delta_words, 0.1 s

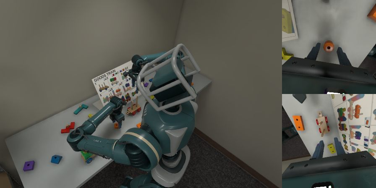R 19 728 900, 0 100 0, -69 0 72, 34. L -94 904 704, 0 100 0, 68 0 -74, 56. Base. Camera 938, 5 66 75, 100 -8 0

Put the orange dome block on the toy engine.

R right 0 L left 1 down 16 B500500500
